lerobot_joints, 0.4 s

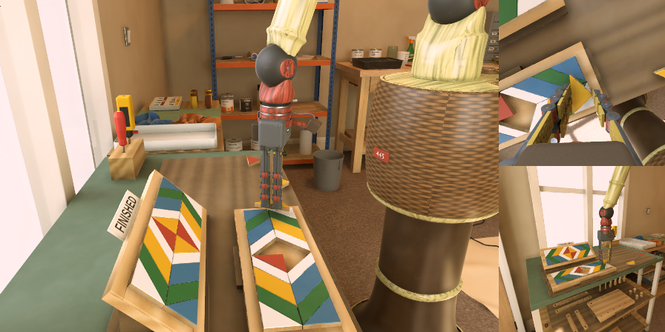R joints -8 25 44 90 -2 22 46, 538 71 82, 0 -1 -100, -59 -81 1, 38. Torso joints 373. Base. Camera 837 759 445, -31 -88 -37, -94 34 -1
{"j1.pos": -8.2, "j2.pos": 24.6, "j3.pos": 43.8, "j4.pos": 89.9, "j5.pos": -1.7, "j6.pos": 21.5, "j7.pos": 45.8, "grip.pos": 29, "t1.pos": 373.2, "forward.pos": 0.0, "left.pos": 0.0, "turn_left.pos": 0.0}

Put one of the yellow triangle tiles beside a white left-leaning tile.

{"j1.pos": -16.6, "j2.pos": 28.5, "j3.pos": 41.3, "j4.pos": 84.9, "j5.pos": 0.0, "j6.pos": 25.3, "j7.pos": 21.8, "grip.pos": 25, "t1.pos": 373.2, "forward.pos": 0.1, "left.pos": 0.2, "turn_left.pos": 0.0}
